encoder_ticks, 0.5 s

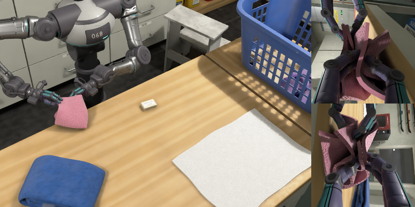R joints 29 111 103 129 -121 40 11, 271 -271 68, 79 60 -14, 11 8 99, 2, tips 0 -8 98, 8 4 99, -8 5 98. L joints 40 -3 111 94 -146 -27 4, 283 -225 48, 24 -96 -15, -4 15 -99, 2, tips 0 7 94, 8 -6 96, -8 -7 95. Torso joints 299. Camera 1234 -649 1076, -53 46 -71, 61 79 5
2381,3313,3218,3513,667,2505,2173,2,0,-8,98,8,4,99,-8,5,98,2507,2015,3307,3113,391,1741,2094,2,0,7,94,8,-6,96,-8,-7,95,299

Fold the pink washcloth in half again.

2404,3282,3234,3527,703,2451,2142,0,0,14,85,8,-14,89,-8,-12,90,2564,2028,3301,3082,459,1767,2082,0,0,-6,87,8,4,91,-8,2,91,299
